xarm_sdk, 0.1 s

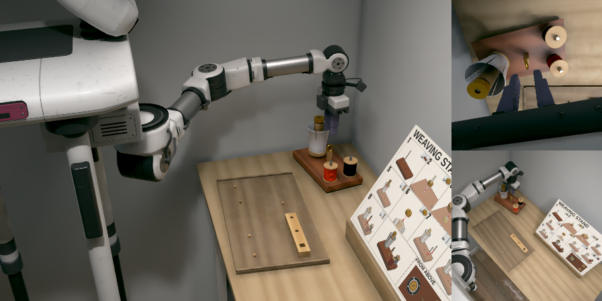R 812 279 1001, 0 0 -100, 14 -99 0, 23. Base. Camera 208 -1185 1857, 16 85 -51, 98 -21 -4
arm.set_servo_cartesian([812.1, 278.8, 1000.7, -179.8, -0.1, 8.2])
arm.set_gripper_position(176)
base.move(0.0, 0.0, 0.0)

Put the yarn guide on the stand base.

arm.set_servo_cartesian([800.3, 274.4, 1035.7, -179.9, -0.1, 8.2])
arm.set_gripper_position(246)
